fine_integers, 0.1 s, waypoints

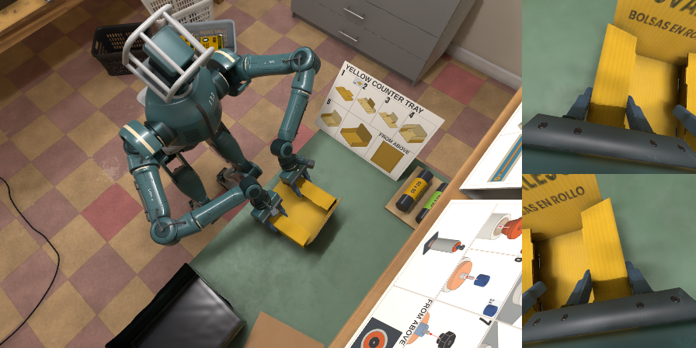R 546 -68 871, 53 8 -84, 9 -100 -3, 56. L 529 97 869, 54 1 -84, 8 -100 4, 56. Base. Camera 774 -349 2038, -31 30 -90, 75 67 -4
54604,-6764,87058,-29610,-1159,-8575,5584,52938,9709,86950,30003,1442,8740,5616,0,0,0

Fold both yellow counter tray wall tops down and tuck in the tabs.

54548,-6496,85392,-29673,-1101,-8626,5185,52935,9775,85112,29977,1400,8832,5217,-42,-8,0
